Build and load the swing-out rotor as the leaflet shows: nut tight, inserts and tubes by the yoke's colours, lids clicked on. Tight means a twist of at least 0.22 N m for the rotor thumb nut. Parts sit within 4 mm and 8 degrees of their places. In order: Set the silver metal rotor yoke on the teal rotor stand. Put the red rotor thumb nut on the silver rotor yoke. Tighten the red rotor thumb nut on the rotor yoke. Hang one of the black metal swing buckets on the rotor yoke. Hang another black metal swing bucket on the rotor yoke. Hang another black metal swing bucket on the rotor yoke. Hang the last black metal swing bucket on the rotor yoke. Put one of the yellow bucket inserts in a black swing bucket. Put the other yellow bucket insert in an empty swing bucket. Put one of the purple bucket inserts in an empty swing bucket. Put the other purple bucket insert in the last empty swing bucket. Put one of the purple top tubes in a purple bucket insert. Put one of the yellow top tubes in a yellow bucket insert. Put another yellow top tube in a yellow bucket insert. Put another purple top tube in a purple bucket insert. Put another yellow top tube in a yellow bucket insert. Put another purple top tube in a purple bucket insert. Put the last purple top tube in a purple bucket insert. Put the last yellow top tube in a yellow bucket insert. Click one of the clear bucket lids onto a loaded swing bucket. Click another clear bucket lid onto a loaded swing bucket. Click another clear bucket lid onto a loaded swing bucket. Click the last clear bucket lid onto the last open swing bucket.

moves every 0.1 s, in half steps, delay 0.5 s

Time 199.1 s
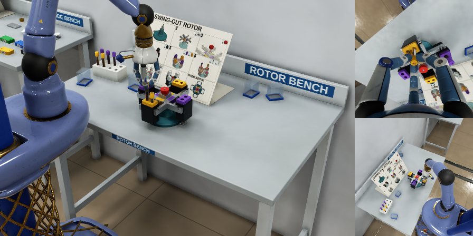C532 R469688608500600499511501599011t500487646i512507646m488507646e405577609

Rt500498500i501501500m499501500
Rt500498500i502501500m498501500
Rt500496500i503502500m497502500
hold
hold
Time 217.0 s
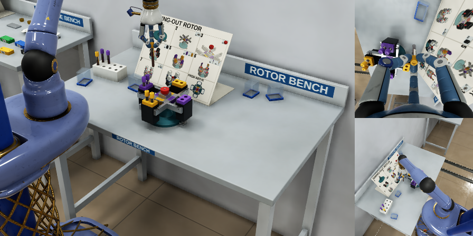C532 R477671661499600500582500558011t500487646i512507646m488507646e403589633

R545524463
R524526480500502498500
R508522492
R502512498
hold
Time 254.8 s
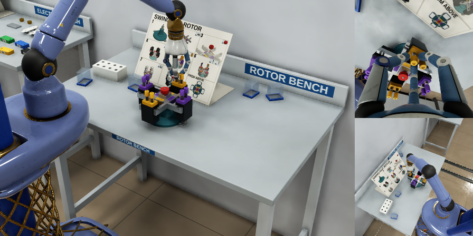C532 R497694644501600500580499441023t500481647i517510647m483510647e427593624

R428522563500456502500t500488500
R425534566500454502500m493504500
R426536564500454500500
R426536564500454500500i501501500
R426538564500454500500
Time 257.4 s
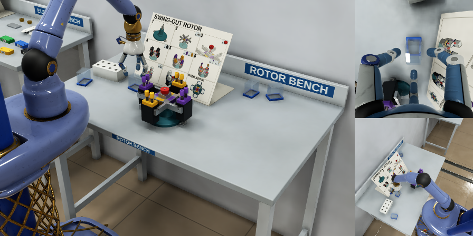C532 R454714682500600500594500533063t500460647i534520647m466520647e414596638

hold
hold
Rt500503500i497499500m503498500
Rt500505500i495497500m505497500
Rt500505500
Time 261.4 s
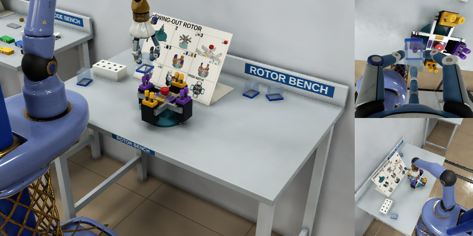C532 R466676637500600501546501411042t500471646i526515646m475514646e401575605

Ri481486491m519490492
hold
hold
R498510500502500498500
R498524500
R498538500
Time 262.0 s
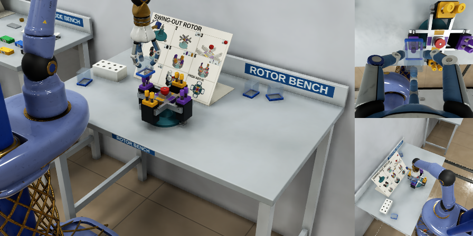C532 R466678636500600500540500408042t500471646i526515646m475514646e402575606

R500548500
R500540500
R500524500e504506518
hold
hold
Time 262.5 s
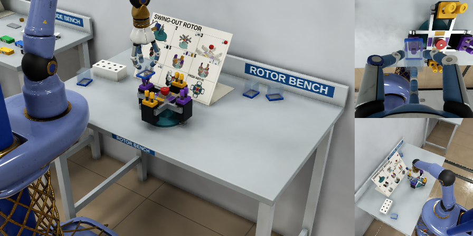C532 R466681637501600501540500408042t500470646i526514646m476514646e402576607

R500500500
hold
hold
Ri480487490m517490492
hold
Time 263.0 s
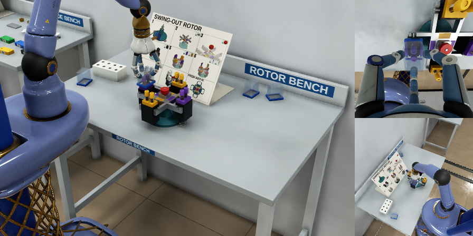C532 R466689637501600501540500408042t500470646i526514646m476514646e404578612

hold
R500504500
R498508500
R498512500
R500514500
R502512498
R500512498
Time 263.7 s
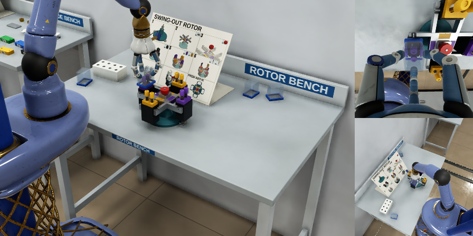C532 R466689637501600501540500408042t500470646i526514646m476514646e404578612

R498508498
R498506498
R500506502
R501506506
R501508504
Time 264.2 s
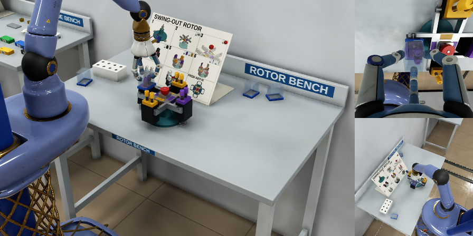C532 R466692636502600501540500408042t500470646i526514645m476514646e406579614

R498508500t500516494i482487492
hold
hold
R498498500
R498488500m516490493
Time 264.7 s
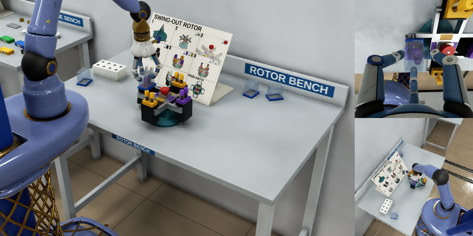C532 R466693637502600500540500408042t500470646i525514645m476514645e406579614

R500482500
R500482500
R500488500
hold
hold
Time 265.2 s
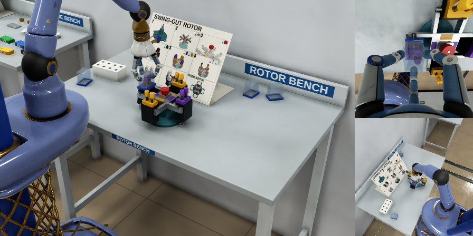C532 R466691637502600501540500408042t500470646i526514646m476514645e405578613

hold
hold
hold
hold
R502502498502500502500
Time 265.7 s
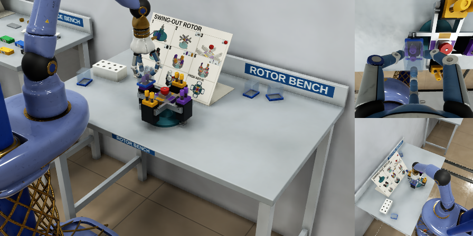C532 R466689637501600501540500408042t500470646i526514646m476514645e404578612

R503502495504502501500
R501502496
R500502498
R500504500
R500508500t501517493i481486491
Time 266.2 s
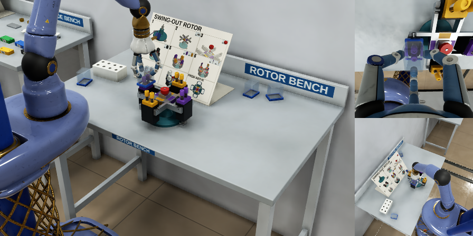C532 R466689637501600501540500408042t500470646i526514646m476514645e404578612

R500510500
R500512500t501517493m515490493
R500512500
R502510500
R502508498500500500500
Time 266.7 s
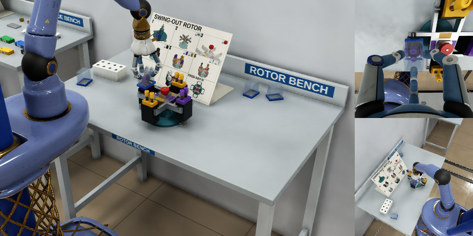C532 R466691636501600502539502408042t500470646i526514646m476514645e405578612

R499508496
R502508500
R505510503t501517494m514491495
hold
R502510500
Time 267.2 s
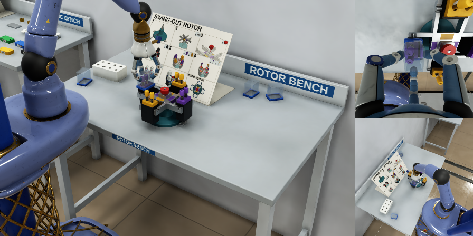C532 R466692636500600503539503408042t500470646i526514646m476513645e406578613

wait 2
R502500500
R502492502
R502486502
R500482500
hold
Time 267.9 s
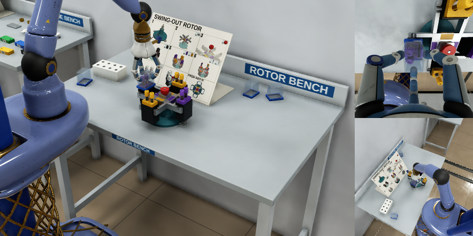C532 R466692636500600503539503408042t500470645i526514646m476513645e406579613

R500496500
hold
hold
hold
R496498501
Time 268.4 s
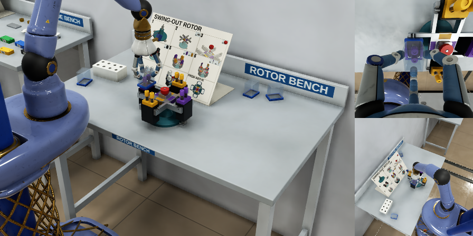C532 R467690636500600503539502408042t500470646i526514646m476514646e405578612

R494498501
R496500499
R500502498
R502506500
R500508500
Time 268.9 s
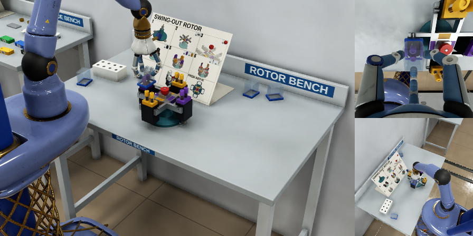C532 R466689636500600503539502408042t500470646i526514646m476514646e405578611

R500510500
R500512500
R500512500
R500510500
R498508498
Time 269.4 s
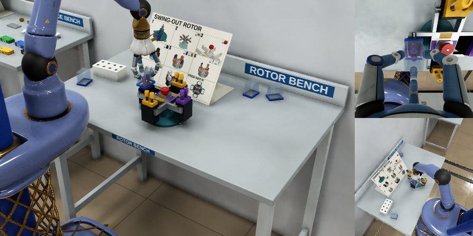C532 R466690636500600503539502408042t500470646i526514646m476513646e405578611

R496508499
R498508502
R501508506t501518493i482487492m513491494
hold
R498510500
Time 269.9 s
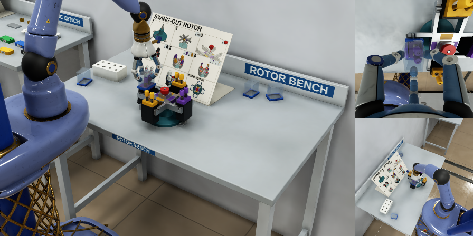C532 R466692636501600503539502408042t500470646i526514645m476514646e406578613

hold
hold
hold
R498498500
R498490500
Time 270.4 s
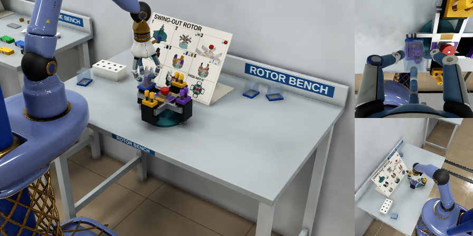C532 R466692636501600503539502408042t500470646i526514645m476514645e406578613

R500484502t501518493i481486491m513491495
R500482500
R500488500
hold
hold
hold
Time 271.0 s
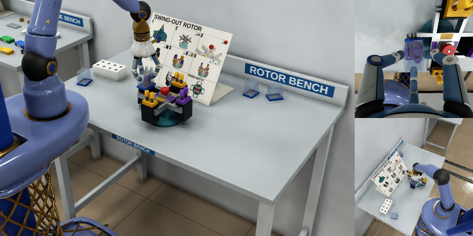C532 R466691636501600503539502408042t500470646i526514646m476513645e405578612

Rt501518493i481484491
hold
hold
hold
hold
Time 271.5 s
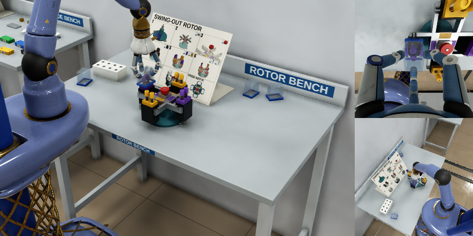C532 R466689636501600503539502408042t500470646i526515645m476513646e405578611

R502500498
R503502495
R503502497
R502502500
R500504500
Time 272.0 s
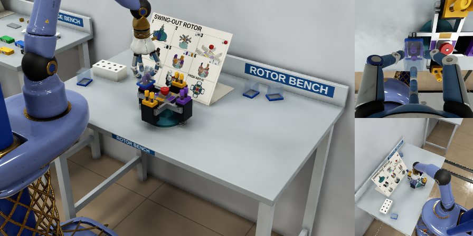C532 R466689636500600503539502408042t500470646i526515646m476513646e405578611

R500506500
R500510500
R500512500t501517493m514493495
R500512500
R500514500t501517494i483484491
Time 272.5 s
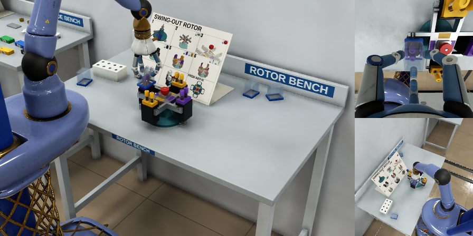C532 R467690636500600503539502408042t500470646i526515646m476513646e405578611

R500514498
Rt500515495i480489491m518489491
R500514502
R503514505
R503514503
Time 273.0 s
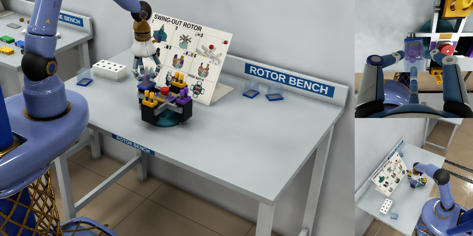C532 R466692636501600503539503408042t500471645i526515646m476514646e406578613

R500514500
hold
R500514500
hold
hold
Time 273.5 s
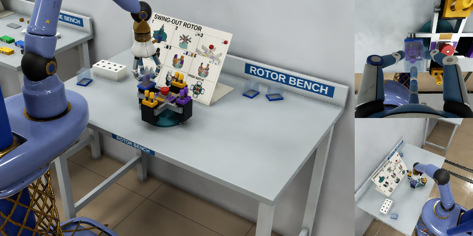C532 R467692636501600503539503408041t500471645i525515645m476514645e406578613

R500504500
R500496500
R502488500
R502484500
R500488500
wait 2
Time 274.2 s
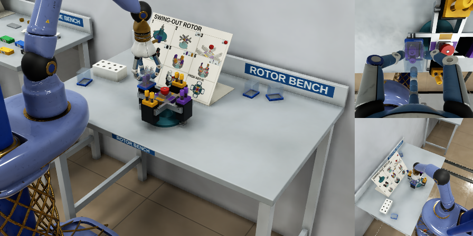C532 R467692636501600503539503408041t500471646i525515645m476513645e406578612

hold
hold
hold
Ri481488492m518491493
R495502503
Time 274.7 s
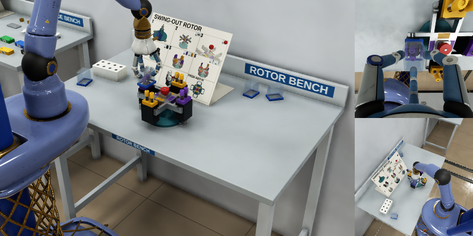C532 R467689636501600503539502408041t500470646i525515645m476513645e405578611

R491504506
R493504504
hold
R500504500
R500506500
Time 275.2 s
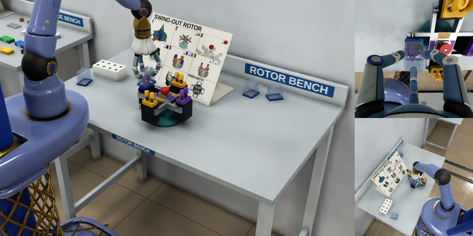C532 R467689636500600503539502408041t500471646i525515646m476513645e405578611

R500510500
R500512500
R502512500
R500516500
R500516498
